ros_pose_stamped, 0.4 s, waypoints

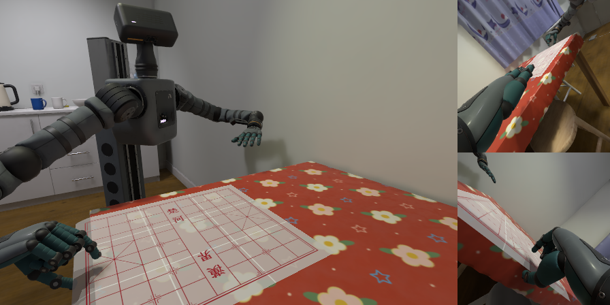R 223 -521 689, 66 31 -68, 50 50 71, 27, tips 15 17 125, 15 74 126, 6 44 74, -10 40 66, -21 39 59. L 383 108 716, 1 -45 -89, -2 89 -45, 29, tips 56 -104 75, 27 -143 97, 5 -153 102, -17 -145 97, -39 -121 88. Camera 552 -790 978, -25 93 -26, 97 25 -1
right_pose: {position: {x: 0.2228, y: -0.5205, z: 0.6889}, orientation: {x: 0.395, y: 0.828, z: 0.308, w: 0.253}}
right_gripper: {position: 0.0271}
right_thumb: {thumb_x: 0.0153, thumb_y: 0.0166, thumb_z: 0.1247}
right_index: {index_x: 0.0149, index_y: 0.0736, index_z: 0.1258}
right_middle: {middle_x: 0.0065, middle_y: 0.0437, middle_z: 0.0738}
right_ring: {ring_x: -0.0097, ring_y: 0.0401, ring_z: 0.0658}
right_little: {little_x: -0.0213, little_y: 0.0389, little_z: 0.0594}
left_pose: {position: {x: 0.3825, y: 0.1084, z: 0.7159}, orientation: {x: -0.009, y: 0.972, z: -0.234, w: 0.003}}
left_gripper: {position: 0.0293}
left_thumb: {thumb_x: 0.0558, thumb_y: -0.1038, thumb_z: 0.0746}
left_index: {index_x: 0.0268, index_y: -0.1434, index_z: 0.0969}
left_middle: {middle_x: 0.0048, middle_y: -0.1529, middle_z: 0.1017}
left_ring: {ring_x: -0.0174, ring_y: -0.1446, ring_z: 0.0970}
left_little: {little_x: -0.0394, little_y: -0.1212, little_z: 0.0876}

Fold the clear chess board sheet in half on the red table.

right_pose: {position: {x: 0.2225, y: -0.5198, z: 0.6886}, orientation: {x: 0.396, y: 0.829, z: 0.305, w: 0.250}}
right_gripper: {position: 0.0143}
right_thumb: {thumb_x: 0.0148, thumb_y: 0.0245, thumb_z: 0.1248}
right_index: {index_x: 0.0155, index_y: 0.0621, index_z: 0.1259}
right_middle: {middle_x: 0.0063, middle_y: 0.0438, middle_z: 0.0746}
right_ring: {ring_x: -0.0099, ring_y: 0.0403, ring_z: 0.0663}
right_little: {little_x: -0.0214, little_y: 0.0388, little_z: 0.0601}
left_pose: {position: {x: 0.3829, y: 0.1088, z: 0.7161}, orientation: {x: -0.014, y: 0.972, z: -0.235, w: 0.002}}
left_thumb: {thumb_x: 0.0556, thumb_y: -0.1041, thumb_z: 0.0747}
left_index: {index_x: 0.0270, index_y: -0.1434, index_z: 0.0968}
left_little: {little_x: -0.0401, little_y: -0.1227, little_z: 0.0855}
